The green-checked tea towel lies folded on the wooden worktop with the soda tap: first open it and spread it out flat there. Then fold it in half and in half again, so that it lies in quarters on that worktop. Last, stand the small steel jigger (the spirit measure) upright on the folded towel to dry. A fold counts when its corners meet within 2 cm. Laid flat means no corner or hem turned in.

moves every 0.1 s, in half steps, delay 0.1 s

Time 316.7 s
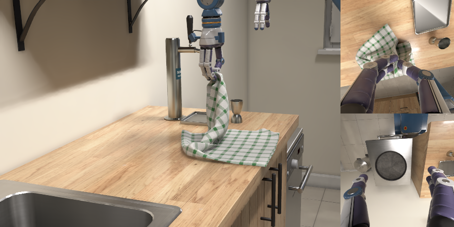C513 R593526740500600499458499409126t500425646i512574647m488574647e672459703 L528556618501600499566500575000t500507644i512494647m488489646e603469587

L459492506i500510495
L479494503
hold
L505498496
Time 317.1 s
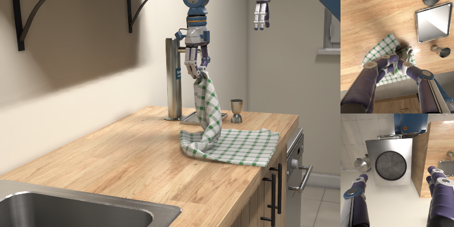C513 R593526740500600499458499409126t500425646i512574647m488574647e672459703 L518554620501600499566500575000t500507644i512494647m488490646e597474591

hold
hold
hold
hold
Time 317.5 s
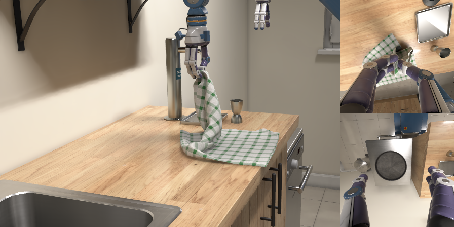C513 R593526740500600499458499409126t500425646i512574647m488574647e672459703 L518554620500600499566500575000t500507644i512494647m488490646e597474591

hold
hold
hold
hold
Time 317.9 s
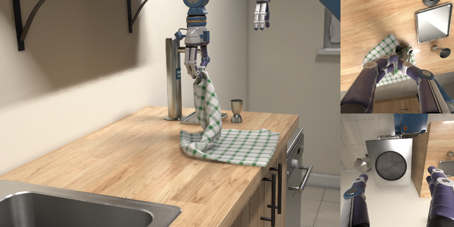C513 R593526740500600499458499409126t500425646i512574647m488574647e672459703 L518554620500600499566500575000t500507644i512494647m488490646e597474591

hold
hold
hold
hold
